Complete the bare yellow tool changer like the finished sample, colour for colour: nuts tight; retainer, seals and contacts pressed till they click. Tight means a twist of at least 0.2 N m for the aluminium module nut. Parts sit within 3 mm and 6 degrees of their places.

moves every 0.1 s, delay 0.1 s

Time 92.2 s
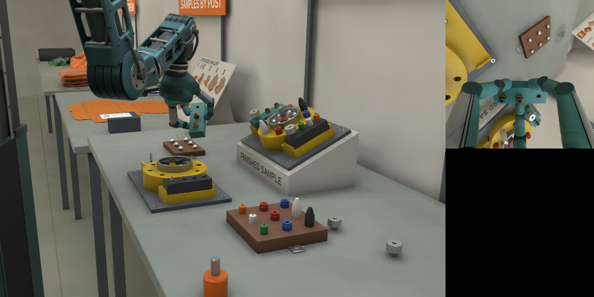C516 R480568556523577560544437564040t500475649i521512649m468518652e452531474

R488503491495472483500
R490502492493472483500
R492502494491472484500
R493502495490472484500
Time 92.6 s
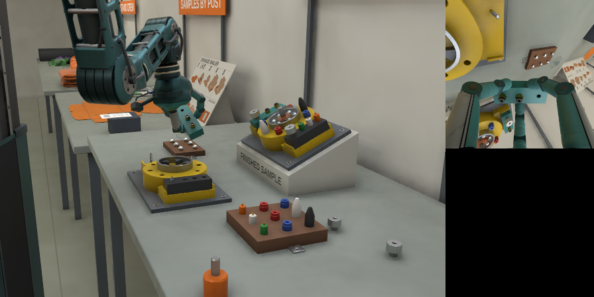C516 R475570553516577562497438578040t500475649i521512649m468518652e448532470

R493501495488472485500
R493500494487473486500
R494500495486473487500
R494501495484473487500
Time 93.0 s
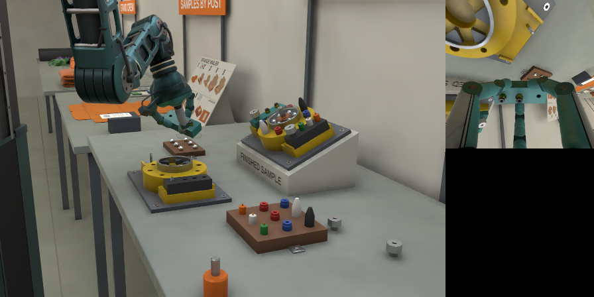C516 R472571550510585552452458577040t500475649i521512649m468518652e447532471

R493501495482474489500
R493502495481474491500
R493502495480474494500
R492503494479475497500
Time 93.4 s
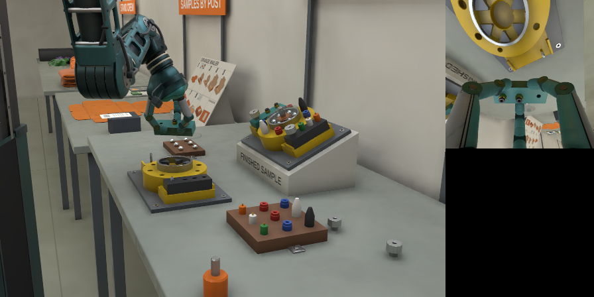C516 R469572548506595530420487558040t500475649i521512649m468518652e445531476

R492504493479477500500
R492505493481479502500
R493506494488480502500
R495508495496482501500
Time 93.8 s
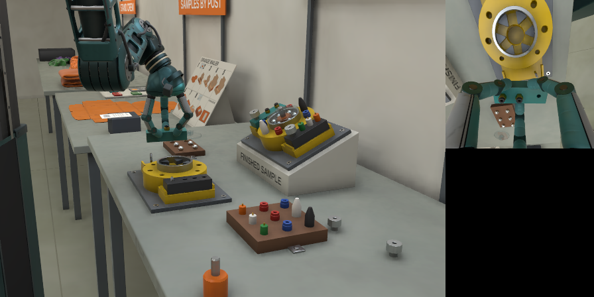C516 R465574544500600502404500530040t500475649i521512649m468518652e445528483

R497511496499489500500
R499511498
R500508499501499500500
R500503500
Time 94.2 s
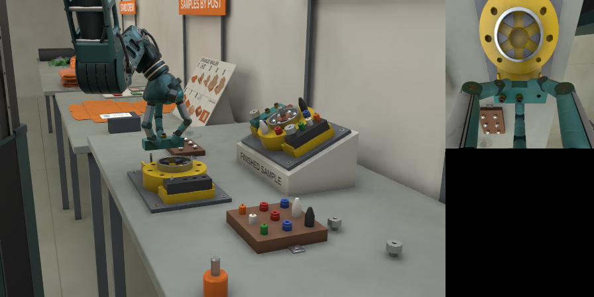C516 R464579543500600500401500516040t500475649i521512649m468518652e444529481

hold
hold
hold
hold
R500501499502500500500
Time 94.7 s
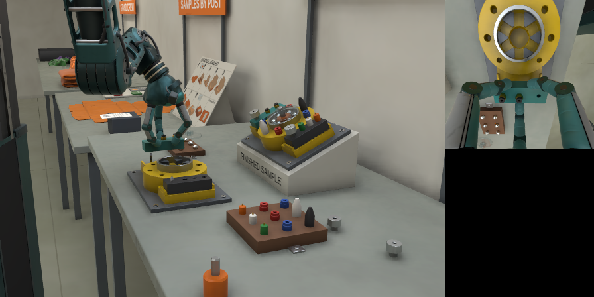C516 R464580543500600500401500516040t500475649i521512649m468518652e444529480

R501503499504500500500
R501504499
R500503499
R500503500
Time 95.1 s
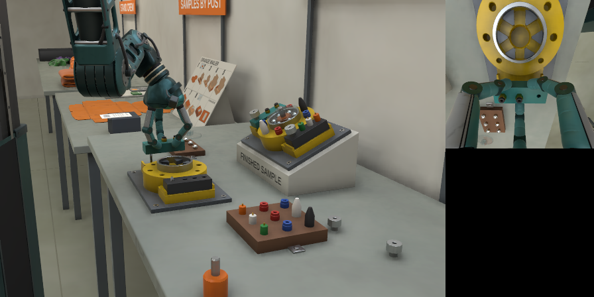C516 R465581543500600504401499516040t500475649i521512649m468518652e444530478

R500504500
R500504500
R500504499
R500504499
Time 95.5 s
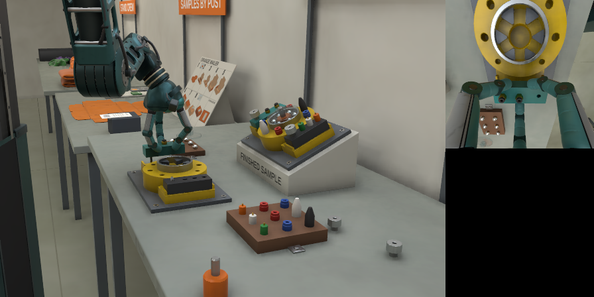C516 R465583543500600504401499516040t500475649i521512649m468518652e444530478

R500504499
R500504500
R499505500
R499505500
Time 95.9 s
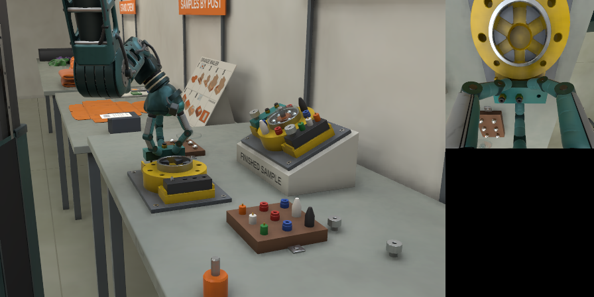C516 R465585543500600504401499516040t500475649i521512649m468518652e444530477

R500504499
R500502499
hold
hold
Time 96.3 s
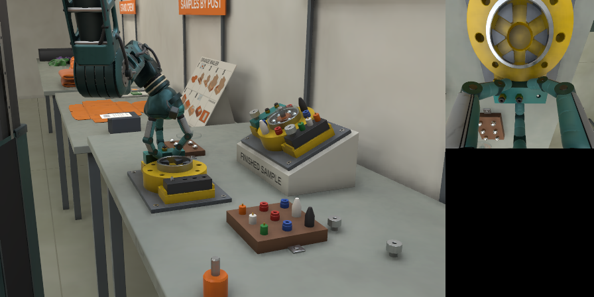C516 R465587543500600504401499516040t500475649i521512649m468518652e444530477

R499500500
Rt500502499i495497498m518490493
Rt500491502i506504502m506497498
Rt500484503i515508503m497502500
Rt500483503i516509503m496502500
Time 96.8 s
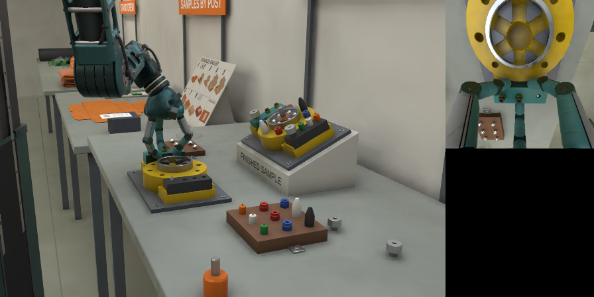C516 R465587543500600504401499516045t500471650i523513649m468519652e444530477

Rt500488502i514508503m495503501
Rt500496501i506503502
Rm499501500
Rt500501500i501500500
Rt500501500
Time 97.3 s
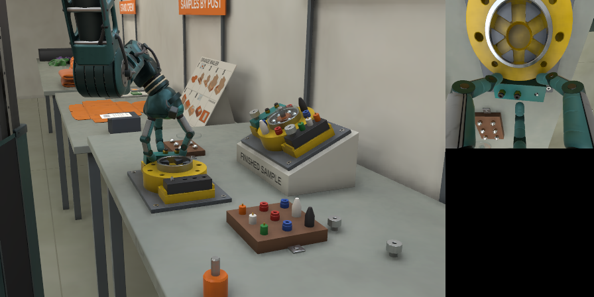C516 R464587543500600504401499516067t500457653i536521653m464521652e444530477

hold
hold
R500493500498500500500
R499486500496500500500t500503499i498499500m502499500
R495485501t500509500i493496500m507496500
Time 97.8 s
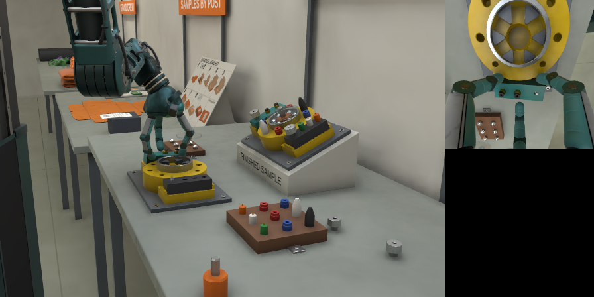C516 R464585543500600502401500516067t500458653i536521652m464521652e444530478

R489489500t500512500i490494500m510494500
R484494500t500511500i490494500m510494500
R482499500t500512500i490494500m510494500
R486506500t500512500i490494500m510494500
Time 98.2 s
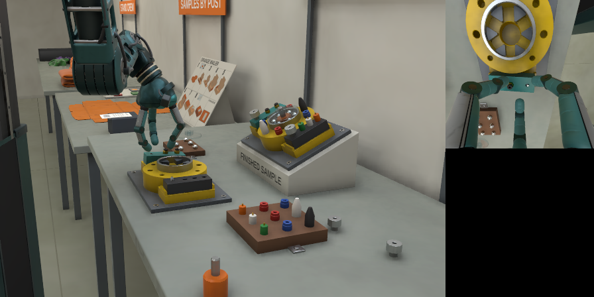C516 R459581543500600500401500516044t500470652i527516652m473515652e443530480

R491510500t500511500i490494500m510494500
R496508500t500503499i496497499m504498499
R499503500t500509496i488493495m512493495
Rt500501500i497498500m502499500
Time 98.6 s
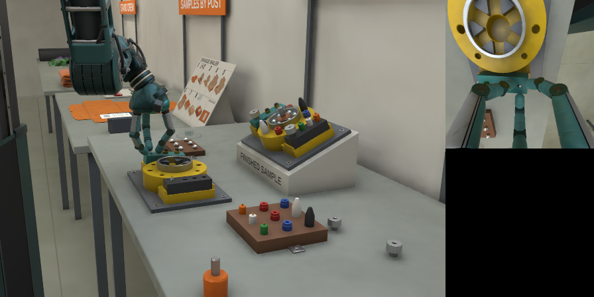C516 R456584543500600500401500516023t500481652i517510652m483510652e442530480

Rt500506498i493496497m507496497
Rt500509496i489493494m511493494
Rt500499500i500500501m500500501
Rt500495503i505503504m495503504
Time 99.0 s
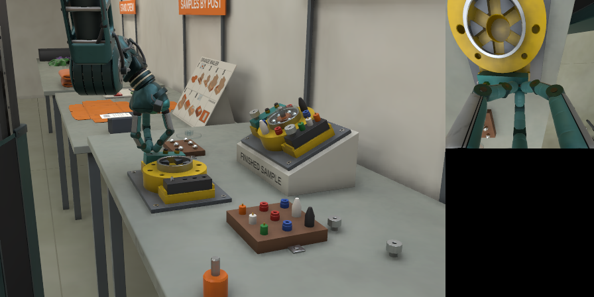C516 R456584543500600500401500516001t500490649i507504648m493504647e442530480

R500501500
R500502500i505503502
R500503500
R500503500
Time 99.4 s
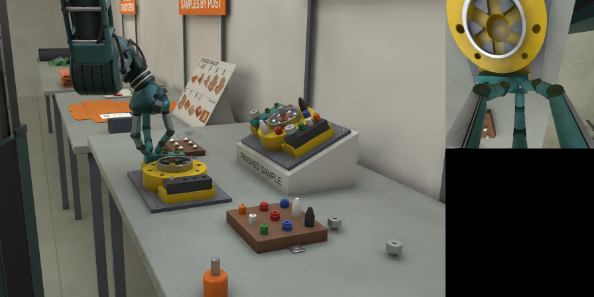C516 R456585543500600500401500516016t500483652i514508652m486508653e442530480

R501502500
R501501500
R501502500
R501502500
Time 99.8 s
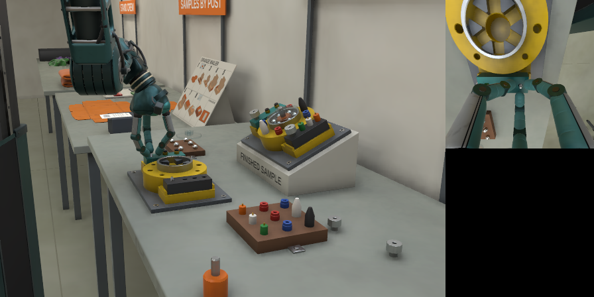C516 R456585543500600500401500516018t500482653i515509652m485508653e442530480

R501502500
R501502501
R500503500
R500503500
